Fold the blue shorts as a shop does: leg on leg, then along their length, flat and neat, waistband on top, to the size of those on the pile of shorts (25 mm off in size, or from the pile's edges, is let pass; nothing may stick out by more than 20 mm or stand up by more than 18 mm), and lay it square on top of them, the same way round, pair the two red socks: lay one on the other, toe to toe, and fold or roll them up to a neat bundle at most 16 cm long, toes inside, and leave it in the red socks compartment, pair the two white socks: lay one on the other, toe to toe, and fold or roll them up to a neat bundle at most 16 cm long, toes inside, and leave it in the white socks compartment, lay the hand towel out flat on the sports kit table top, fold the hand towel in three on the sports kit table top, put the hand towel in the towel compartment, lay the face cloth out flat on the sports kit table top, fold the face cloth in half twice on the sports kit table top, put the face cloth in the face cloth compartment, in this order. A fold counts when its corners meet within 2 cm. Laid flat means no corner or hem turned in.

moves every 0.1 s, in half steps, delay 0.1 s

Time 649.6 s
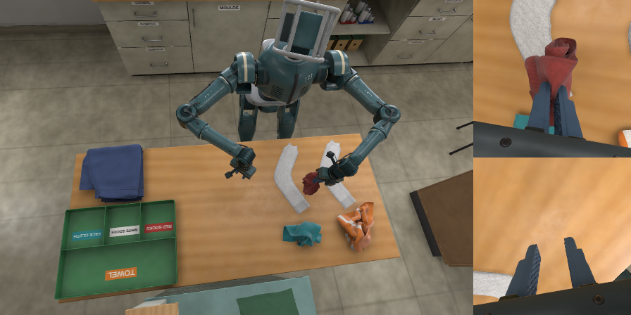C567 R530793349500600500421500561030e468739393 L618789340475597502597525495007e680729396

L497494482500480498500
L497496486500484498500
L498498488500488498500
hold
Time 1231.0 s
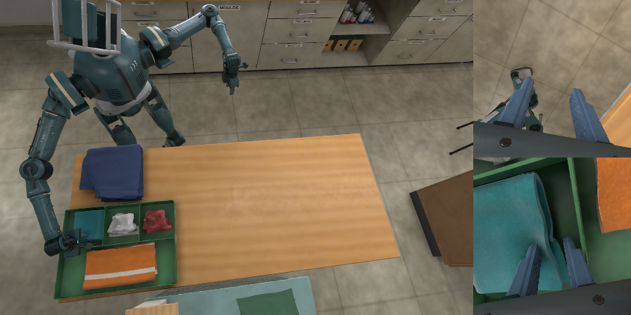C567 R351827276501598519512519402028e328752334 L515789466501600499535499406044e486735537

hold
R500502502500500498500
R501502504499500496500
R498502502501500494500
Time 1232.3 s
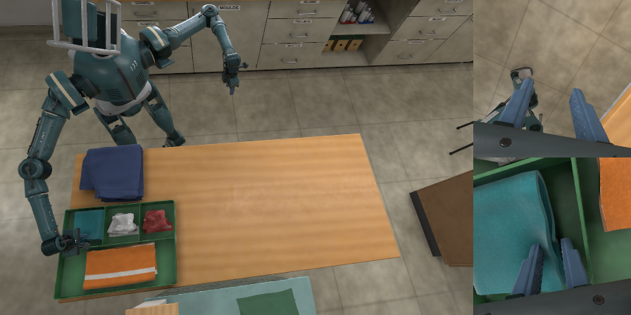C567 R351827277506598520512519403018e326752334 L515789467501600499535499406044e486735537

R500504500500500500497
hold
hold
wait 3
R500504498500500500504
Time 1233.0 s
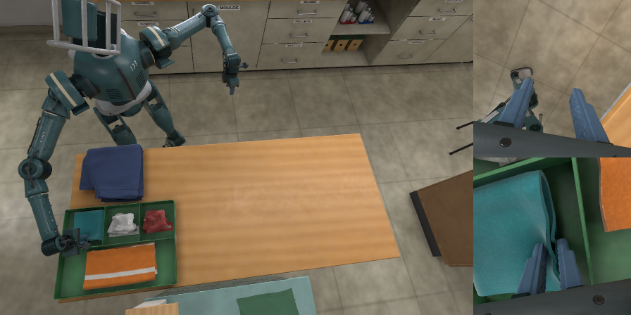C567 R351827277506598520513519403015e326752334 L515789467501600499535499406044e486735537

hold
R500504500500500500497
hold
hold
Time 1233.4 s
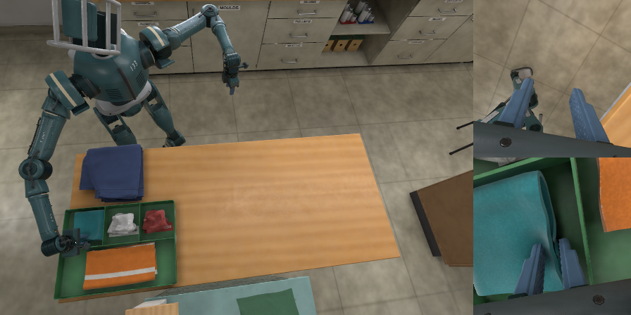C567 R351827277506598520513519403019e326752334 L515789466501600499535499406044e486735537

hold
hold
R500502500498500500496
R500500498
R500500498496502503500
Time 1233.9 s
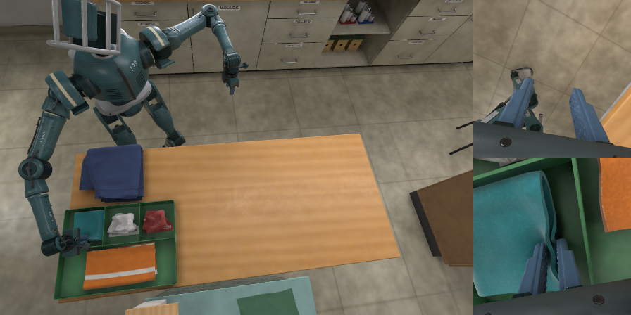C567 R351827277506598520513519403013e326752334 L515789467501600499535499406044e486735537

R500500498
hold
R500502500498500500500
R500502500498500500503
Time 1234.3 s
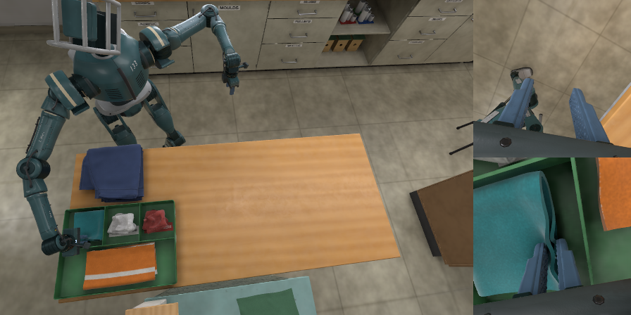C567 R351826277505598519512518402013e325751334 L515789466501600499535499406044e486735537

hold
R500502498500500500497
hold
hold
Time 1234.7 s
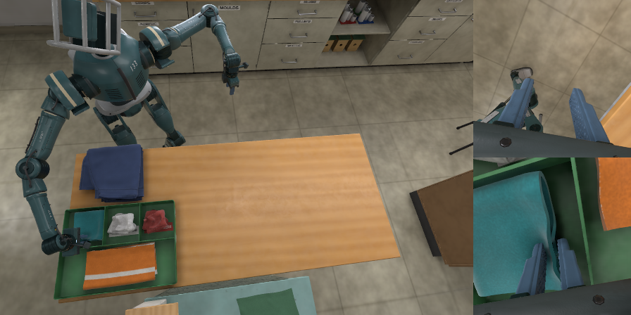C567 R351827277505598518512517402015e324751335 L515789466501600499535499406044e486735537

hold
hold
R500502500500500500493
R500502500500500500493
hold
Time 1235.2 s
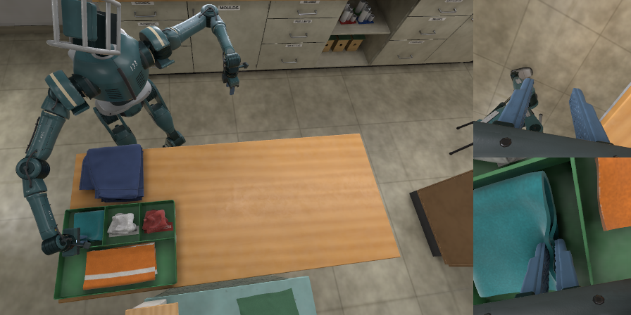C567 R351826277505598518512517402006e324751335 L515789466501600499535499406044e486735537

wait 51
R500496500498500502500
R500490502495500505500
R500484502493498505500
R501480504492498503500
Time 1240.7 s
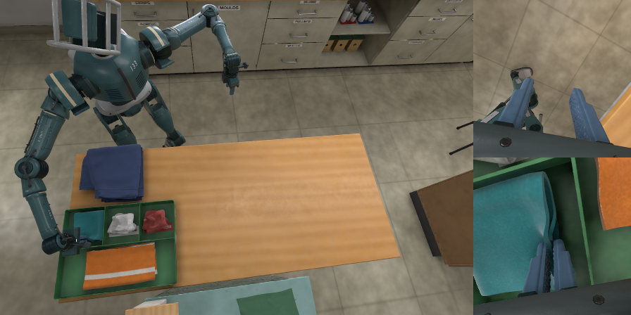C567 R351825277503599516512516402006e323750335 L515789466501600499535499406044e486735537

R499476506492500503490
R499476506492500503500
R499476506494500503500
R497476508494500501500
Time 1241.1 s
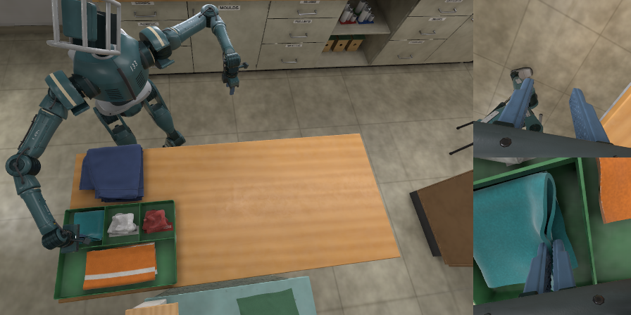C567 R351821278501599511512510401005e317747336 L515789466501600499535499406044e486735537

R499478508492500501500
R499480508492500501500
R501484506494500501500
R501488504
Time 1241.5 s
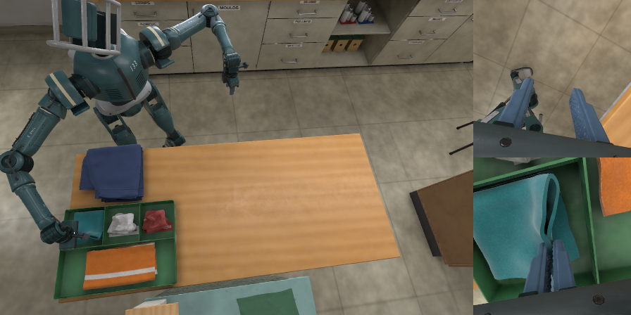C567 R351816280499600505512505401005e311745338 L515789466501600499535499406044e486735537

R500494502
hold
R500500500498500502500
hold
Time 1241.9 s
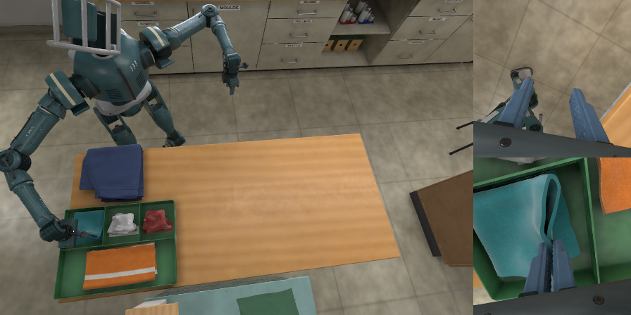C567 R351814280499600504512504401005e310744338 L515789466501600499535499406044e486735537

hold
R499492508500500498500
R498482516498500498500
R497472523
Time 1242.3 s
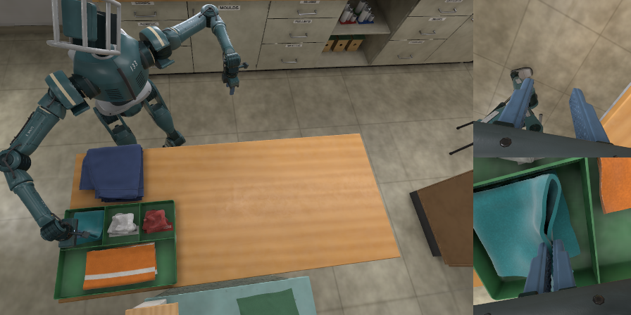C567 R351814281499600504512504401005e309744339 L515789466501600499535499406044e486735537

R498468527498500498500
R496466525498500498500
R495464523496500499500
R497462523
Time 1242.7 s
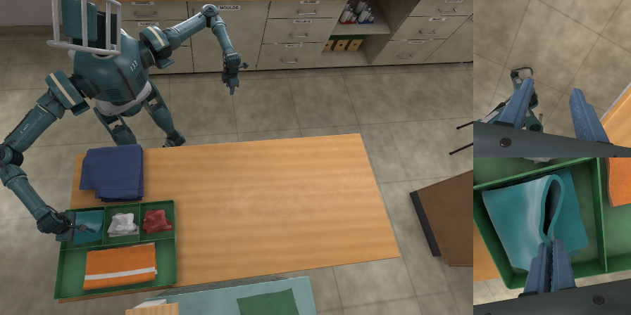C567 R350808286500600502512502401005e303741342 L515789466501600499535499406044e486735537

R497458523
R497458523
R499460520
R500460512
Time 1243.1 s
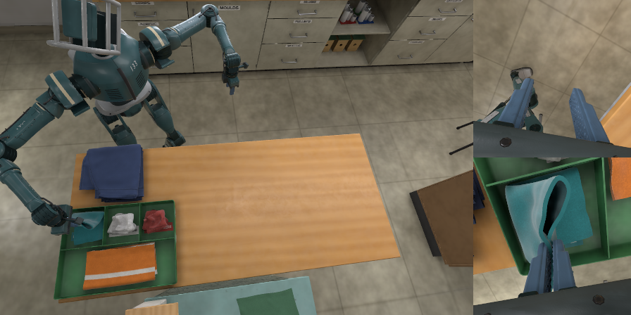C567 R350800290500600500512500401005e298738345 L515789466501600499535499406044e486735537

R499460504
R498458502
R500454502
R502454500
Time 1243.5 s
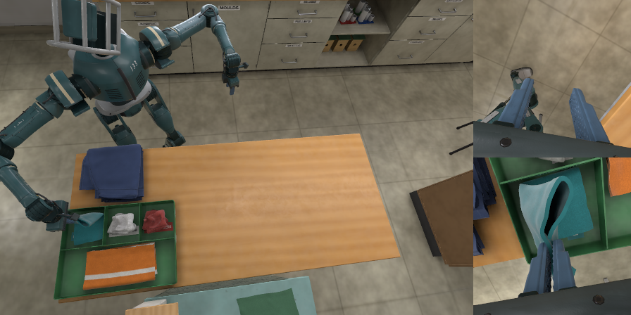C567 R349790293500600500512500401005e297736346 L515789466501600499535499406044e486735537

R501460496
R502462486
R502464475
R504464471
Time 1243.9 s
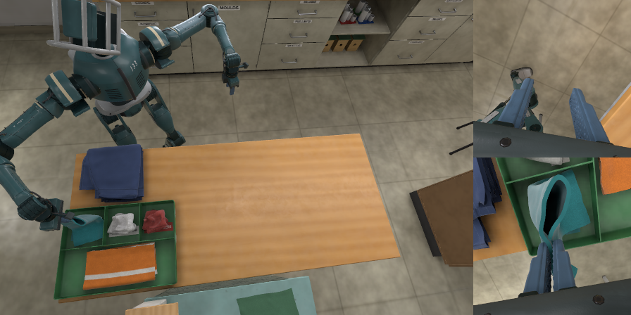C567 R350782292500600500512500401005e298735345 L515789466501600499535499406044e486735537

R502466471
R502470471
R502474475
R503478481
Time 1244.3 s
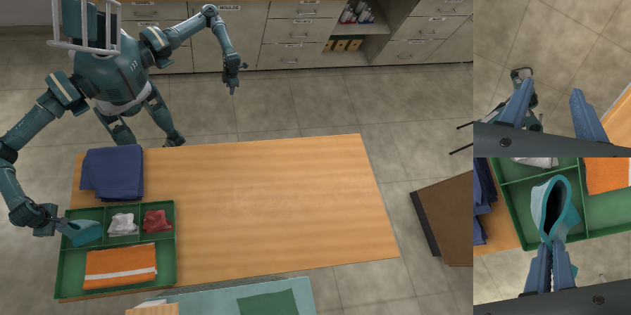C567 R350774286500600500512500401005e303735341 L515789466501600499535499406044e486735537

R502484488
R501492492
hold
R500500500
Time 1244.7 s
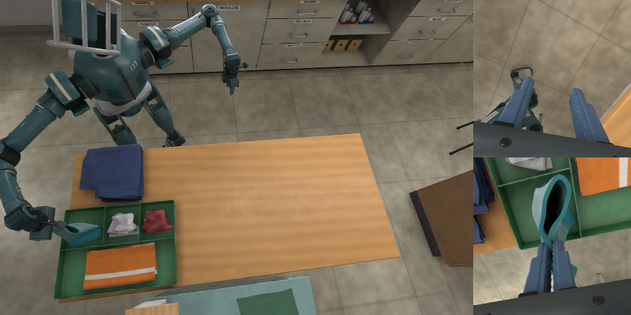C567 R351771283500600500512500401005e306734340 L515789466501600499535499406044e486735537

hold
hold
hold
R502494500500502500500
R502488498500504500500
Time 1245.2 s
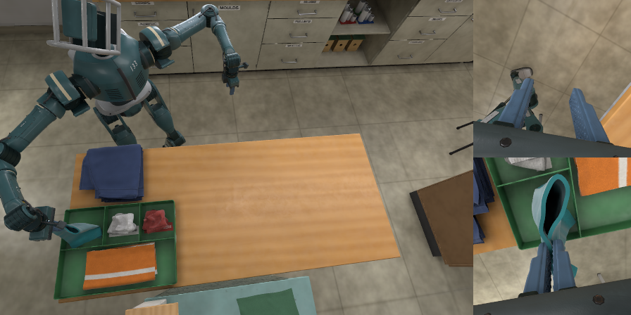C567 R351771283500600500512500401005e306734340 L515789466501600499535499406044e486735537

R503480495500506500500
R505478493500506502500
R507478493500506502500
R507480491498508500500e513488494
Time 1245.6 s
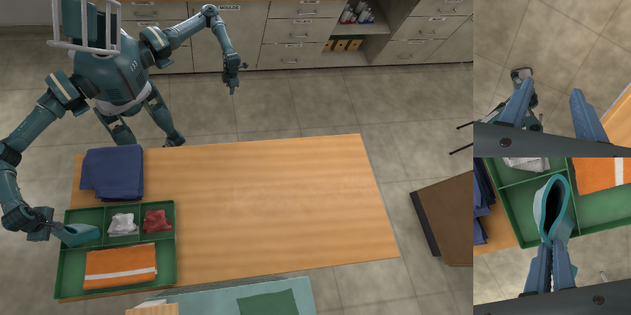C567 R351768282500600500509500400005e308733339 L515789466501600499535499406044e486735537

R505480491498508500500e511486494
R503478490500508500500
R503478490500508500500
R502480488500508500500
